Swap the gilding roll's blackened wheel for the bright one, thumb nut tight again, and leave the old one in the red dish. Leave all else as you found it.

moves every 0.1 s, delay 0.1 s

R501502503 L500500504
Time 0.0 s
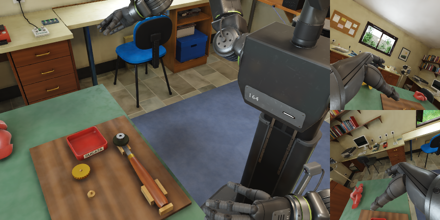C539 R449590467426553459465521591081t513490603i518589604m503590605r489590602l476588586e540547520 L523610326418519554557539573081t513510603i518411604m503410605r489410602l476412586e638647328

B502496496
B505484485
B510469472
B514457461
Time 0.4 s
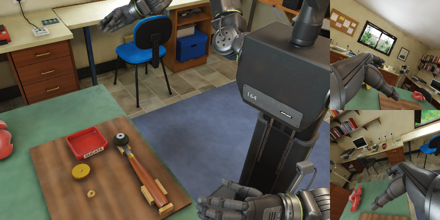C539 R446589476424553462468520593081t513490603i518589604m503590605r489590602l476588586e538547526 L514610332420519557560539570081t513510603i518411604m503410605r489410602l476412586e627647330

R493505506 B515448453
B515446452
L500505490 B515453458
B512464467
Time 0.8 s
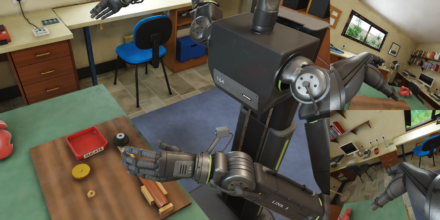C539 R430591513420553473482522596081t513490603i518589604m503590605r489590602l476588586e528545544 L478610361429521568569539561081t513510603i518411604m503410605r489410602l476412586e594645339

B508478479
L508499498
hold
hold
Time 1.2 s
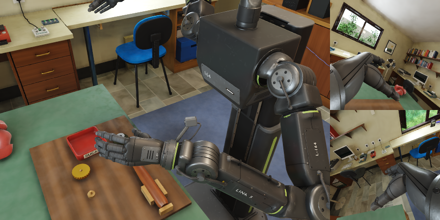C539 R429590521419553476485521597081t513490603i518589604m503590605r489590602l476588586e527545550 L471610367432520570571539558081t513510603i518411604m503410605r489410602l476412586e585645342

hold
hold
hold
hold
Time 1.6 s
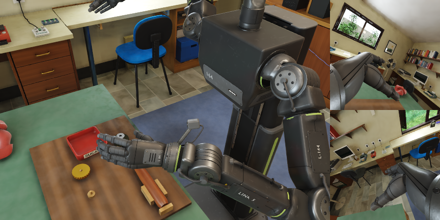C539 R429590520419553476485521597081t513490603i518589604m503590605r489590602l476588586e527546549 L471610366432520570571539558081t513510603i518411604m503410605r489410602l476412586e585645341

hold
L502501499
hold
hold
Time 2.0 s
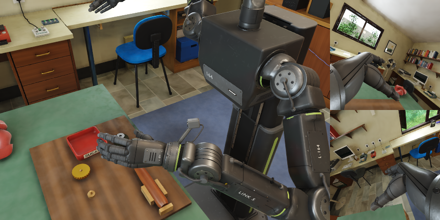C539 R429590520419553476485521597081t513490603i518589604m503590605r489590602l476588586e527546549 L472610366432520570571539559081t513510603i518411604m503410605r489410602l476412586e585645341

hold
hold
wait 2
Ri501500500r500489501l500497502
Rm501500500r500467495l501480506
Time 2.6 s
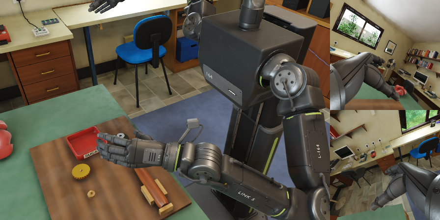C539 R429590520419553476485521597081t513490603i518589604m503590605r489589602l476588586e527546549 L472610366432520570571539559081t513510603i518411604m503410605r489410602l476412586e585645341

Ri502500500m502500500r501449473l505453495
Rr502458459l506450470
Rr502480461l504469461
Rr501496482l501493471
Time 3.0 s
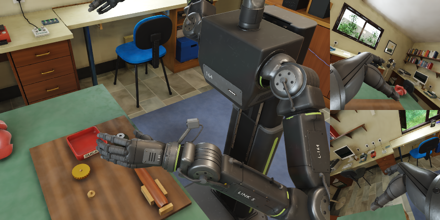C539 R429590520419553476485521597081t513490603i520589604m505590605r491535569l482534570e527546549 L472610366432520570571539559081t513510603i518411604m503410605r489410602l476412586e585645341

hold
Rr500500498
Rr500500497l500500498 L501501500499500500500
Rl500500499 L501503500495500499500
